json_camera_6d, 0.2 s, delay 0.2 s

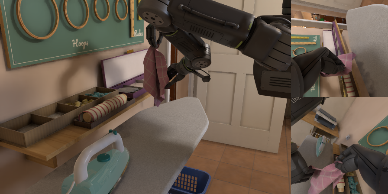R 44 -207 1004, -2 99 15, -78 8 -62, 0, tips 13 36 103, 18 46 105, 3 41 105, -11 38 102, -23 41 91. L 92 -48 1013, -66 68 31, -9 35 -93, 0, tips 13 -37 105, 18 -43 106, 3 -41 106, -11 -38 102, -24 -40 92. Base. Camera 1366, 0 -95 -30
{"right": {"position": [0.044, -0.207, 1.004], "rotation": [0.624, 0.130, -0.771, -0.781, 0.084, -0.618], "gripper": 0.000, "thumb": [0.013, 0.036, 0.103], "index": [0.018, 0.046, 0.105], "middle": [0.003, 0.041, 0.105], "ring": [-0.011, 0.038, 0.102], "little": [-0.023, 0.041, 0.091]}, "left": {"position": [0.092, -0.048, 1.013], "rotation": [0.743, 0.647, 0.172, -0.085, 0.346, -0.934], "gripper": 0.000, "thumb": [0.013, -0.037, 0.105], "index": [0.018, -0.043, 0.106], "middle": [0.003, -0.041, 0.106], "ring": [-0.011, -0.038, 0.102], "little": [-0.024, -0.040, 0.092]}, "base": [0.000, 0.000, 0.000]}

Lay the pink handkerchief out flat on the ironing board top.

{"right": {"position": [0.017, -0.166, 1.018], "rotation": [0.604, 0.104, -0.790, -0.797, 0.047, -0.602], "gripper": 0.000, "thumb": [0.015, 0.050, 0.097], "index": [0.017, 0.037, 0.101], "middle": [0.004, 0.035, 0.102], "ring": [-0.011, 0.039, 0.102], "little": [-0.023, 0.040, 0.091]}, "left": {"position": [0.111, -0.048, 0.992], "rotation": [0.875, 0.462, 0.145, -0.065, 0.409, -0.910], "gripper": 0.000, "thumb": [0.015, -0.057, 0.095], "index": [0.016, -0.031, 0.101], "middle": [0.004, -0.033, 0.102], "ring": [-0.011, -0.039, 0.102], "little": [-0.023, -0.041, 0.092]}, "base": [0.000, 0.000, 0.000]}
